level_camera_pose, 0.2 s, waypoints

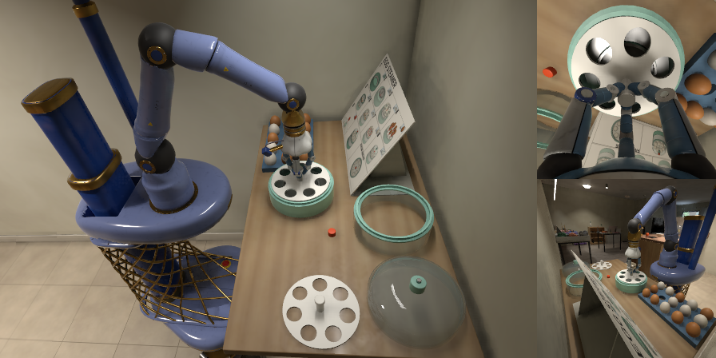R 1 679 766, 0 100 0, 14 0 99, 6, tips 0 -11 145, 9 5 145, -10 6 146. Base. Camera 780, -9 67 74, 99 13 0
R500670441500600500514500599006t500500500i500500500m500500500 B500500500

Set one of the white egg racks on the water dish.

R501671441500600500515500599000t501513493i483492489m517489489
